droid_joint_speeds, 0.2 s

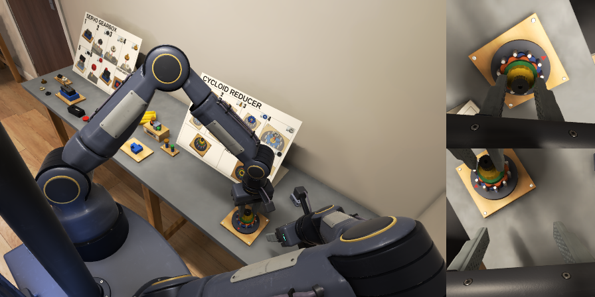R joints 28 29 18 116 1 29 -85, 433 -194 103, 16 45 -88, 94 -35 -1, 79. L joints -26 58 13 91 -37 50 -57, 429 -71 69, 1 0 -100, -86 50 -1, 33. Torso joints 530. Base. Camera -13 -326 809, 54 47 -70, 71 -70 8

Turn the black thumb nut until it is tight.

[0.00, 0.00, 0.00, 0.00, 0.00, 0.00, 0.00, 0.29, -0.18, -0.02, -0.25, -0.03, 0.27, -0.06, 0.97, 0.70, 0.000, 0.000, 0.000, 0.00]
